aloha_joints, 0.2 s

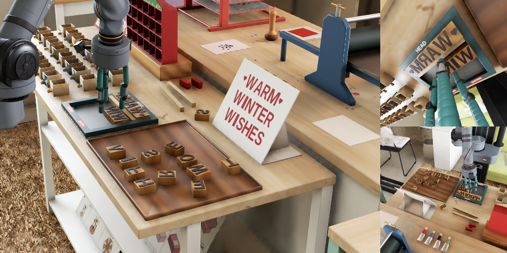R joints 69 -99 34 113 12 33 4, 419 84 41, 1 19 -98, 0 -98 -19, 53. Torso joints 732. Base. Camera -115 -1456 766, 41 80 -44, 89 -45 1
[1.204, -1.727, 0.597, 1.972, 0.210, 0.570, 0.071, 0.41, 0.732, 0.000, 0.000, 0.000]

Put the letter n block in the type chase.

[1.202, -1.724, 0.596, 1.971, 0.210, 0.576, 0.067, 0.48, 0.732, 0.000, 0.000, 0.000]
